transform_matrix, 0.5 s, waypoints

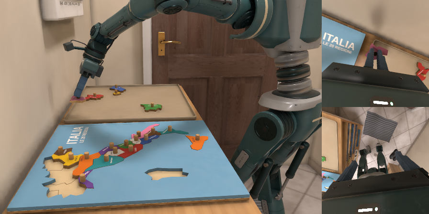R 332 -120 331, 0 0 -100, 0 -100 0, 110. L 322 684 108, 16 41 -90, 93 -36 0, 10. Base. Camera -607 1014 375, 77 -55 -32, -59 -81 0
right matrix: 1.000 0.000 -0.001 0.332 0.000 -1.000 0.001 -0.120 -0.001 -0.001 -1.000 0.331; gripper: 0.110
left matrix: 0.327 0.932 0.159 0.322 0.835 -0.363 0.412 0.684 0.442 -0.002 -0.897 0.108; gripper: 0.010
base: 0.000 0.000 0.000

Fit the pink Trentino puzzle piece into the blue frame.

right matrix: 1.000 0.000 0.000 0.331 0.000 -1.000 0.000 -0.120 0.000 0.000 -1.000 0.331
left matrix: 0.187 0.978 0.088 0.162 0.877 -0.206 0.435 0.788 0.443 -0.004 -0.896 0.103; gripper: 0.000
